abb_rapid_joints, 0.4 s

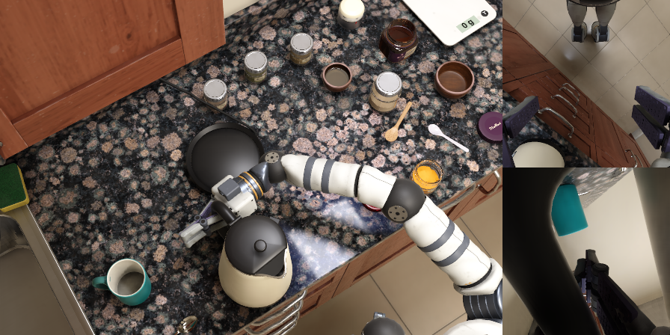R joints 153 26 16 52 71 -59 -90, 692 -187 132, 59 81 2, -77 56 30, 0. L joints 170 5 90 75 -37 -106 79, 297 -28 134, -7 0 -100, 0 100 0, 120. Torso joints 330. Camera 473 174 1434, 9 -38 -92, -97 -23 0
T_ROB_R: MoveAbsJ [153.2,25.8,16.4,52.0,71.0,-59.1,-90.1], vmax, fine, tool0;
T_ROB_R: g_MoveTo 0.0;
T_ROB_L: MoveAbsJ [169.6,4.6,90.4,74.7,-36.5,-106.4,78.7], vmax, fine, tool0;
T_ROB_L: g_MoveTo 120.0;
Set_torso [330.1];

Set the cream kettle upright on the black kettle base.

T_ROB_R: MoveAbsJ [155.5,24.6,14.8,51.0,69.6,-59.1,-82.4], vmax, fine, tool0;
T_ROB_R: g_MoveTo 0.4;
T_ROB_L: MoveAbsJ [169.6,4.8,90.4,75.0,-36.5,-106.2,78.8], vmax, fine, tool0;
